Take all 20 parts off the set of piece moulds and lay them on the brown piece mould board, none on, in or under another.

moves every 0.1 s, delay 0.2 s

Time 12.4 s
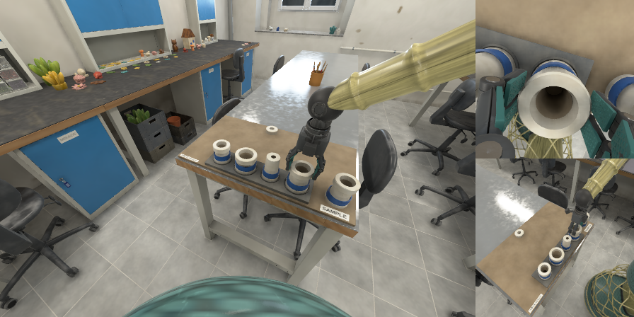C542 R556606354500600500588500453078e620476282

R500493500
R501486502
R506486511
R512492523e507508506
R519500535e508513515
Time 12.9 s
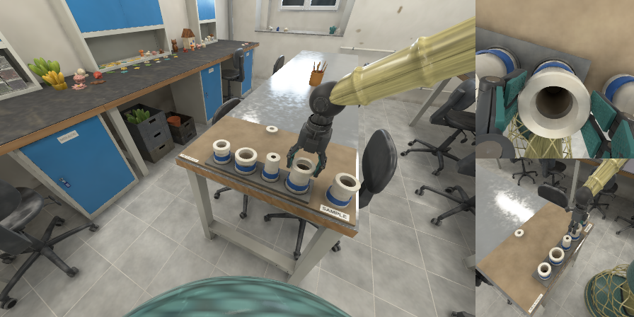C542 R558602358500600500588500453078e621475281

R524506543e507516522
R526509546e505518525
R526511546e503518526
R526513546e502519527
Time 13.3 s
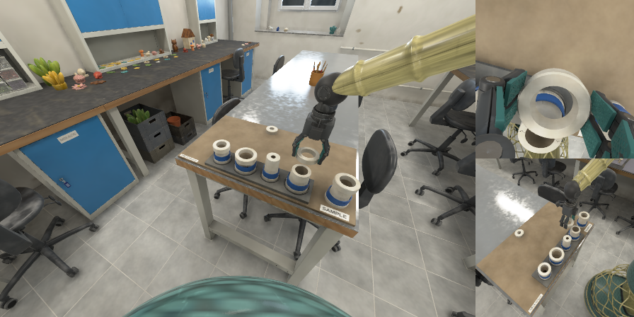C542 R566604373499600499588500453078e625482289

R525515546e502520527
R525516546e501522528
R525517545501500499500e500523528
R525519544e499524528
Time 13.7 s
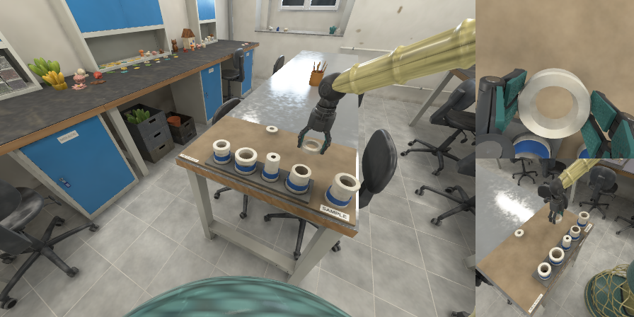C542 R578610394499600499588500453078e626492301

R525520544e498525528
R523520543e498526528
R521521539
R516519529
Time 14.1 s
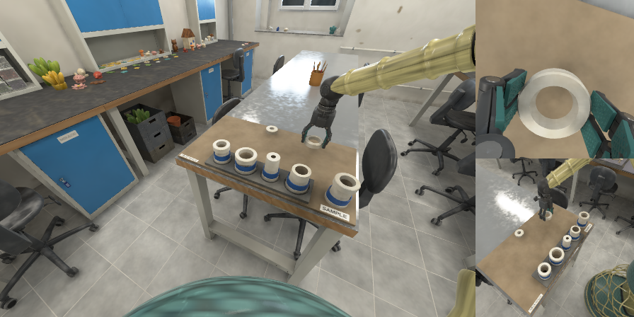C542 R589619413500600499588500453078e626503314

R510516520
R505512510
R501510503
hold
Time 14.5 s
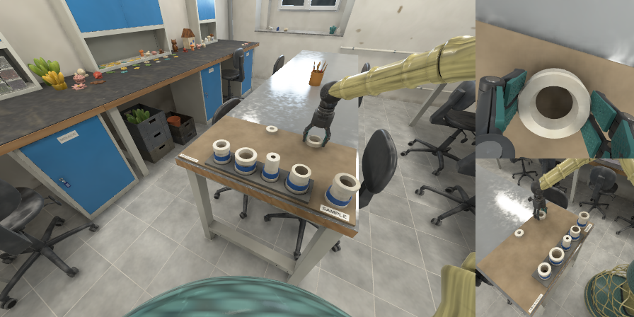C542 R594627422500600499588500453078e624511321

R499501500
hold
hold
hold
hold
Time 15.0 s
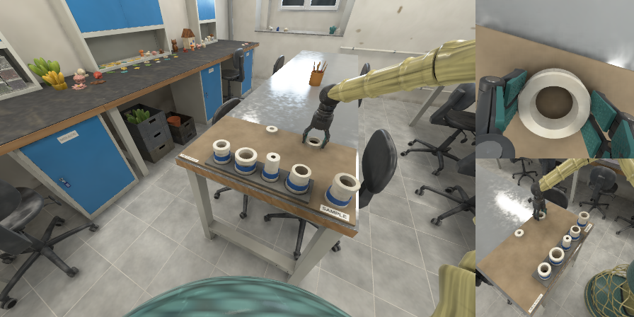C542 R594628422500600500588500453078e624511321

R499498500
hold
R499499500
hold
hold
R499499500500500500514
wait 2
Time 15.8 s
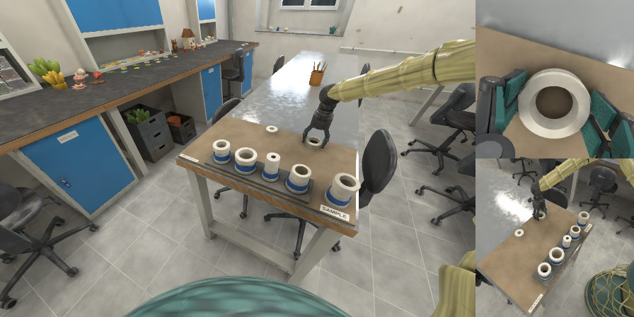C542 R594628423500600500588500453078e624511321

R500500499
R500498499
R499488499
R495476499e501492493
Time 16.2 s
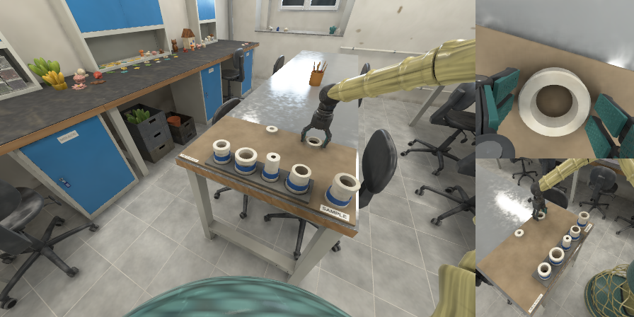C542 R594628422500600500588500453092e624511321

R485469496
R473470492
R461473490
R453477487e482481497
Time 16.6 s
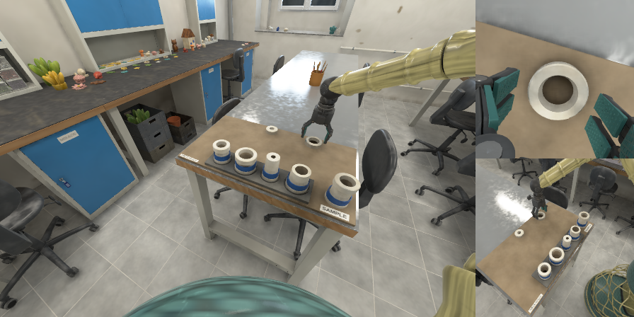C542 R589618421500600500588500453092e622505318

R450482486e481483498
R450486486e478484500
R449488486e476485501
R448489486e475485502
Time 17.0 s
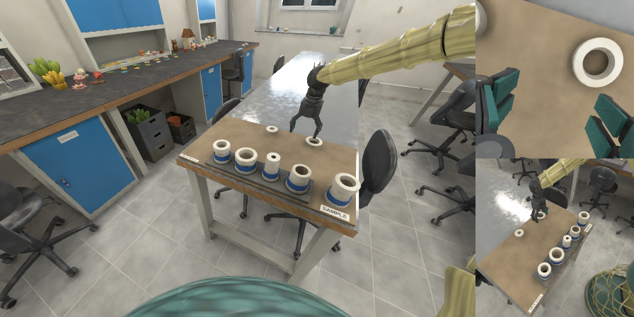C542 R569609416500600500588500453092e613496317

R448490485e474486502
R448492486500500501496e473488503
R448493486e472489503
R447493486e471490504
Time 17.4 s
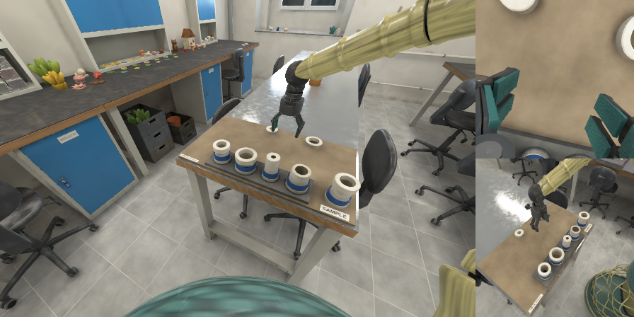C542 R544604409500600500588500453092e601490318

R447494485e470491504
R448495486e469492504
R448496486e468493504
R448497485e467494504
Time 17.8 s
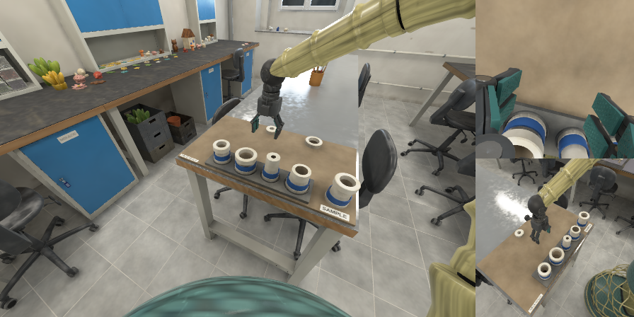C542 R521601402500600500588500453088e587485319

R447498485e466495504
R448499485e466497504
R452500487e468498504
R458500489e472499503
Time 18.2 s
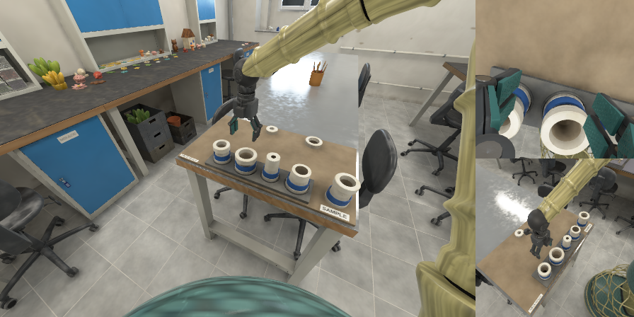C542 R501600397500600500588500453088e571483321

R469501491e479501503
R480503494
R490502497
hold
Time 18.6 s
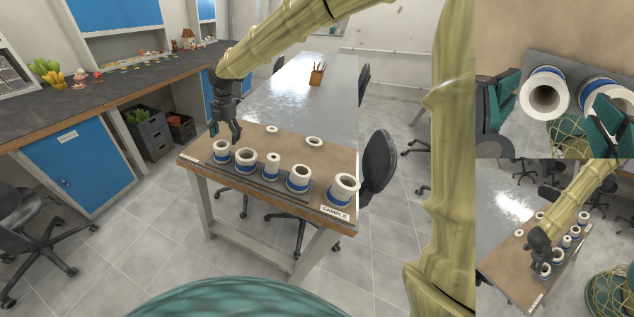C542 R485601392500600500588500453088e561482322

hold
hold
hold
R499511499
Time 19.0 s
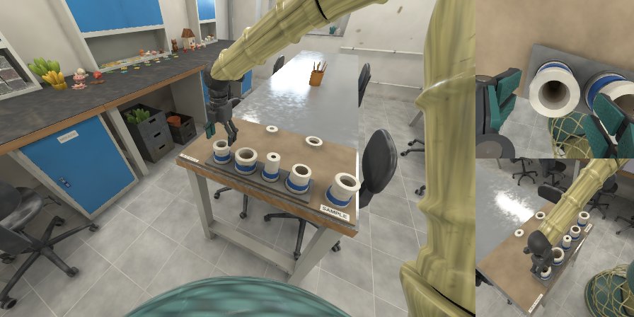C542 R483601391500600500588500453088e561482322

R499521499
R499521499
R500514500
R501507499
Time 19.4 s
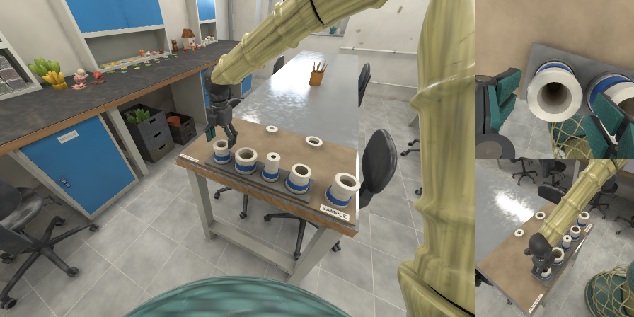C542 R483607391500600500588500453088e559484324

hold
hold
R499500500500500500471
hold
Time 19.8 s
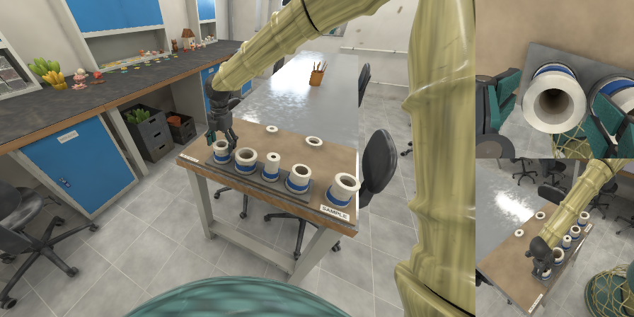C542 R483610391500600500588500453088e559485324

hold
hold
hold
hold
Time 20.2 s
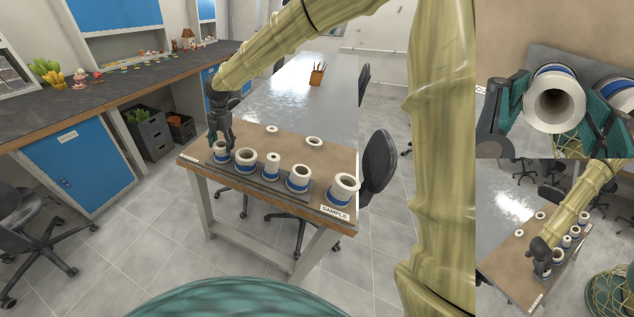C542 R483610391500600500588500453069e558485324

R500493500e504499499
R502486503e506498498
R507485512e508501501
R512490523e509507506
R519498536e510514513
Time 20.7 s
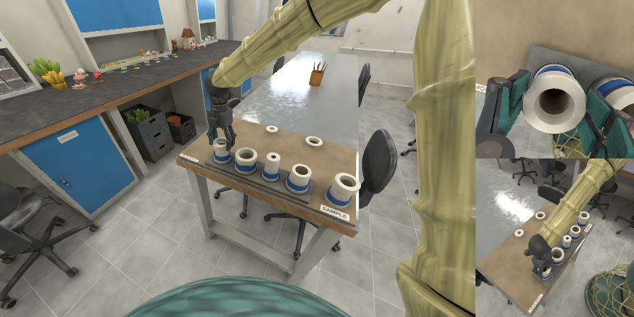C542 R485605395500600500588500453069e561485324

R524503545e510520518
R525507547e508523520
R525509547e506525521
R525510547501499499500e505526521
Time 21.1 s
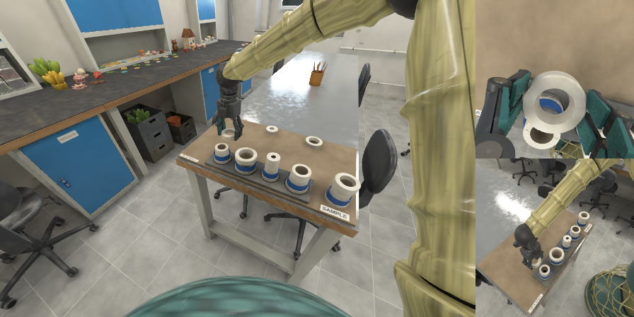C542 R494606411499600499588500453069e565493331

R525512547e504528521
R525514547e502530521
R524515547e501532521
R523516546e499534521
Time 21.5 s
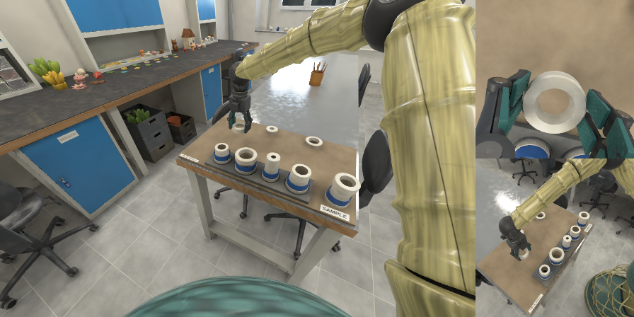C542 R505611432500600499589499454069e567506341

R523517546e497536520
R523519544e495538519
R521519540e494538518
R515518531
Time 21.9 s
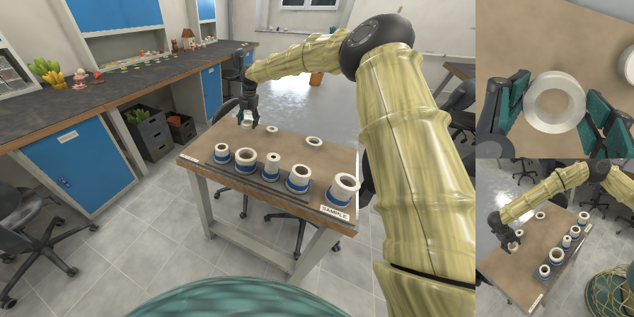C542 R515619452500600499589500454069e566522350

R510515521
R504512511
R501509504
R499505500
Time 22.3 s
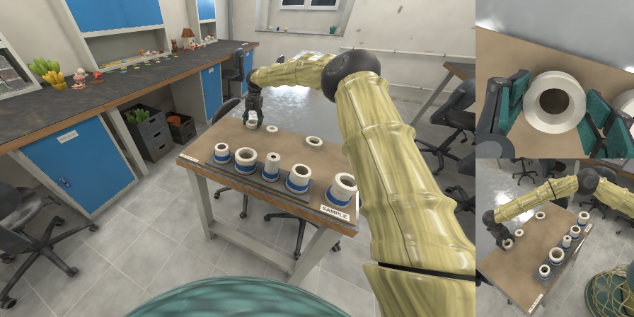C542 R520626462500600499589500454069e564534355

hold
hold
R500500500
R500500500500500500514
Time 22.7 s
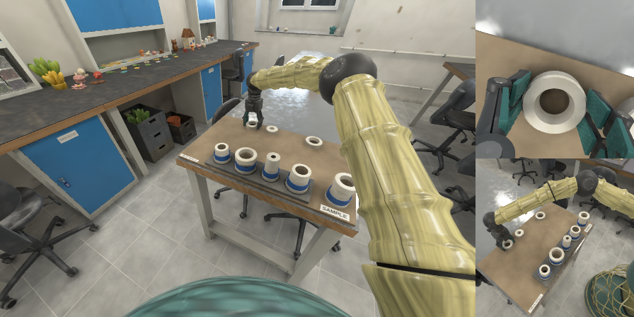C542 R520628462500600500589500454069e564534355

hold
hold
hold
R500498500
